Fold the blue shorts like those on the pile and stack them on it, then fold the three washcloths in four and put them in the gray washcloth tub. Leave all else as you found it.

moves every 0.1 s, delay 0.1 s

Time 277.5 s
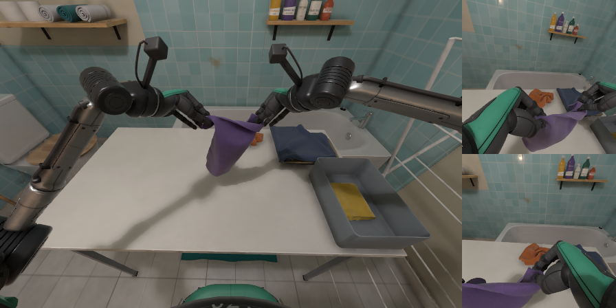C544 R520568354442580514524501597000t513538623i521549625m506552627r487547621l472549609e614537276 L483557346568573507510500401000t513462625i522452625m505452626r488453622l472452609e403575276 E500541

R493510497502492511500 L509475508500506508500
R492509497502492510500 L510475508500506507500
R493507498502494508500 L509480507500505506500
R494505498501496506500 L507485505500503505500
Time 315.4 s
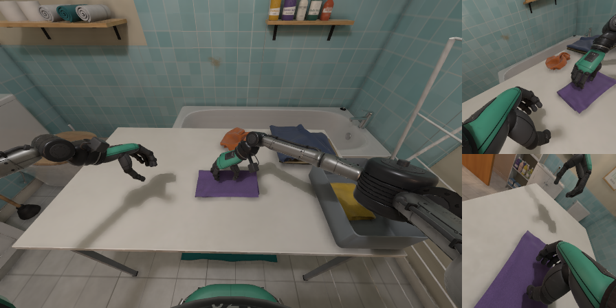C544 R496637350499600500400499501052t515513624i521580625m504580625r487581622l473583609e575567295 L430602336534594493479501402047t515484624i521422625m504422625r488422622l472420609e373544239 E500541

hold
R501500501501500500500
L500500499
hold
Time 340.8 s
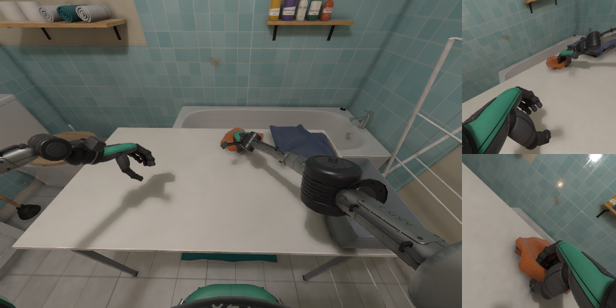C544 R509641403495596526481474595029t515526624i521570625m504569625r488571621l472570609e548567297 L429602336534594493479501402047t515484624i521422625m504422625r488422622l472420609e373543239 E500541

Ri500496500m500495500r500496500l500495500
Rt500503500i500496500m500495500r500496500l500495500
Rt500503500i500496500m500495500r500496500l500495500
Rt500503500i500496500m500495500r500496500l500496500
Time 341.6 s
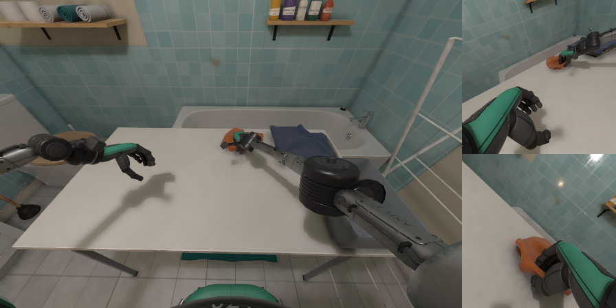C544 R509641403495597525481474595010t515533624i521560625m504557625r488561621l472558609e547567297 L429602336534594493479500402047t515484624i521422625m504422625r488422622l472420609e373543239 E500541

Rt500503500i500495500m500495500r500496500l500495500
Rt500504500i500495500m500494500r500496500l501495500
Rt500504500i500495500m500494499r500496500l501496500
R500497499t500505500i500494500r500496500
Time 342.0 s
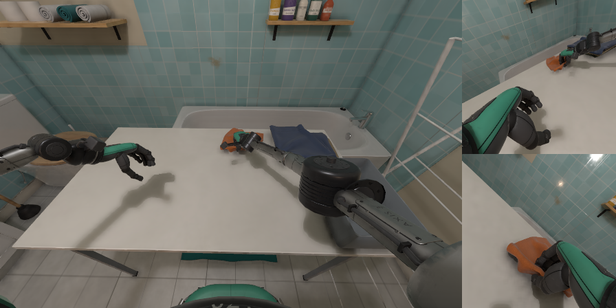C544 R509641403495597526480474595003t515535625i521555626m504551627r488555621l472551609e547567297 L429602336534594493479500402047t515484624i521422625m504422625r488422622l472420609e373543239 E500541

R501493498t500501500i500493499r500496500e517493505
R501486496i500493498r500496500l500499500
R501482494499500500500t502517495i499491497m501493497r500495500
R501479492t504534486i498484493m502490495
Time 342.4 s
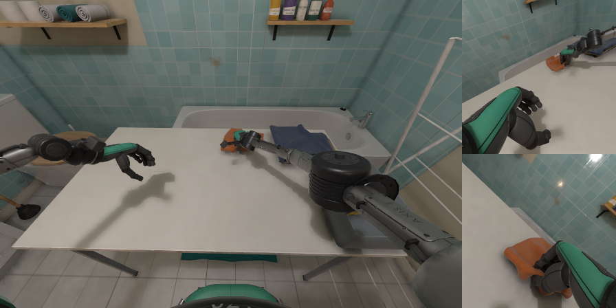C544 R509638402495597525481474595002t514533626i521551626m503549626r488550622l473549609e556563299 L429602336534594493479500402047t515484624i521422625m504422625r488422622l472420609e373543239 E500541

R501477492t507547474i497476487m502486492
R500478492499499500500t507546473i497475486m501485491
R500479493i497476487
R500483494i497475487
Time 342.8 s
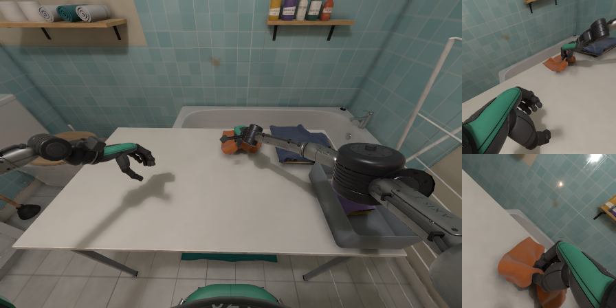C544 R509630399495597525480475595000t515538625i522551626m504549626r488547622l473549609e564560300 L429602336534594493479500402047t515484624i521422625m504422625r488422622l472420609e373543239 E500541

R500486496
R500492497499500500500
hold
hold
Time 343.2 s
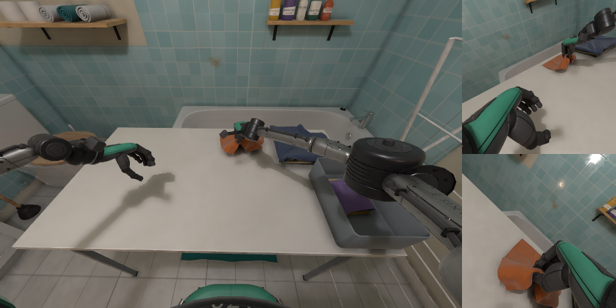C544 R509624397495597524480476595000t515538624i521552626m504549626r488547622l473549609e569558300 L429602336534594493479500402047t515484624i521422625m504422625r488422622l472420609e373543239 E500541

hold
R500499500
hold
hold
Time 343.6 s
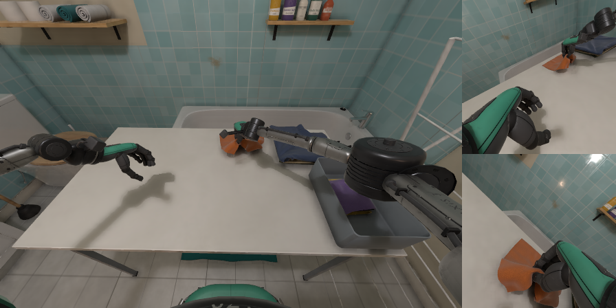C544 R509624397495597523480476595000t515538624i521552626m504549626r488547622l473549609e569557300 L429602336534594493479500402047t515484624i521422625m504422625r488422622l472420609e373543239 E500541

hold
R500494497 L503498501500499498500t500497500i500502500m500502500r500502500l500502500
R500487494499501500500 L507496502499497495500t500496500m500501500r500503500l500504500
R501479490498502501500 L511494504499496492500t501484497i499508499m500504499r500503500
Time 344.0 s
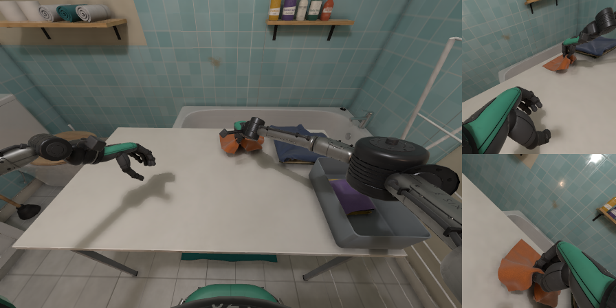C544 R509621396495597523480476595000t515538624i521552626m504549626r488547622l473549609e571556300 L431601336537593493481501402044t515482624i521423625m504423625r488424622l472421609e373544239 E500541

R501474487498503501500e516486500 L514493505499495490500t500498500i500503500m500503500
R500472486498503501500e515484500 L515493505499495489500t500491498i500505499m500504499
R499472486498502500500 L515493504498495488500t499507501i500498500m500500501
R500472485498502500500 L514493504498494488500t499505501i500498501
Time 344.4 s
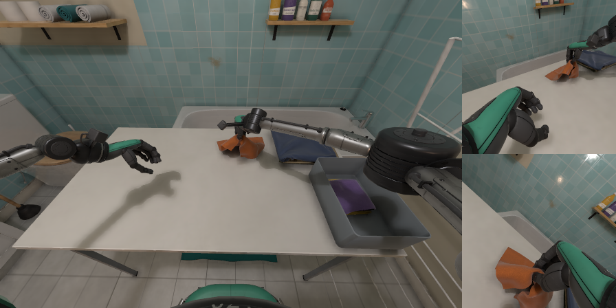C544 R509612391495598521484478596000t515538624i521552626m504549626r488547622l473549609e576552300 L437598338550586495487501401031t516474623i521428624m504427625r488425622l472423609e373546240 E500541

R500472484497503500500 L514494504499494489500m500499500
R500472484497503501500 L515494504499495489500
R500471484498502501500 L515495503499495489500
R500472484498502500500e509485499 L515495503499494489500
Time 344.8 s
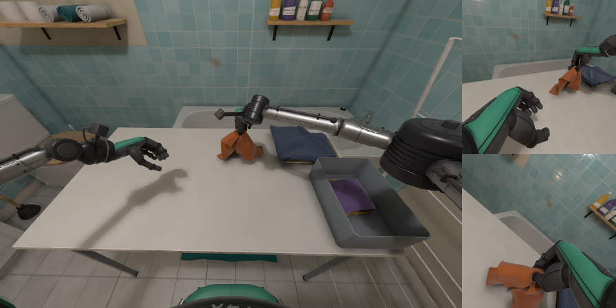C544 R509598383494598518489481598000t515538624i521552626m504549626r488547622l473549609e583546299 L444595340566575498497500400039t515480624i521426626m504426625r488425622l472423609e374550241 E500541

R500472484497502500500e509484498 L515496502499494490500
R500472484497502501500e508486498 L514496502500495491500
R499472483497502501500 L514496503501496492500
R500472482497502501500 L515496502501495492500
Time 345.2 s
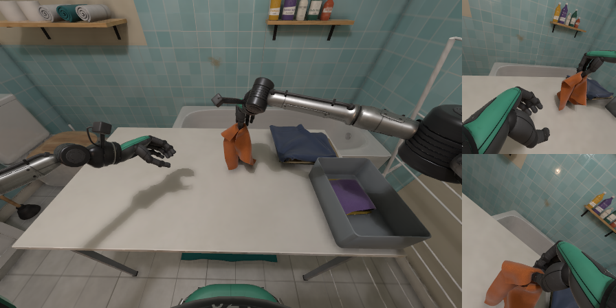C544 R509586376494599515492484598000t515538624i521552626m504549626r488547622l473549609e586540298 L451593342576565503504500400040t515480624i521426626m504426625r488425622l472423609e375553242 E500541

R500472482498502501500 L515496502501495492500
R500473482498502501500 L514496502501495492500
R500473482497502501500 L513497502501495491500
R499472481497502501500 L514497502501495491500
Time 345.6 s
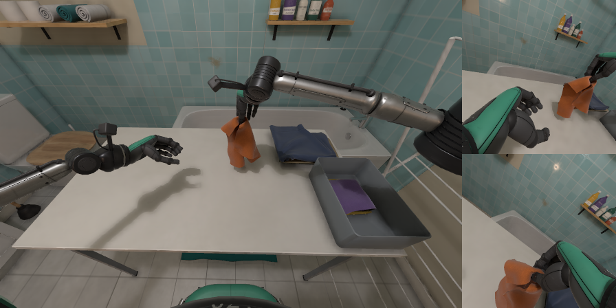C544 R509574368492599513495487599000t515538624i521552626m504549626r488547622l473549609e589536296 L457591343583555510512501401040t515480624i521426626m504426625r488425622l472423609e376556242 E500541

R499473481498503500500e503485498 L514497502501496492500
R500473481498503500500e502483498 L514497502501496492500
R500474481497502501500 L513498501501495492500
R500478484 L510499501500496494500
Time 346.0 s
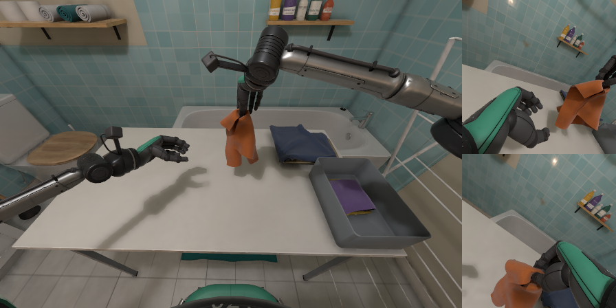C544 R509564361492599510499489599000t515538624i521552626m504549626r488547622l473549609e590531296 L463590344588546515517500401040t515480624i521426626m504426625r488425622l472423609e377561242 E500541

R500485489498501500500 L507499501500497496500
R499492494499501500500 L504500501
R499497498
hold
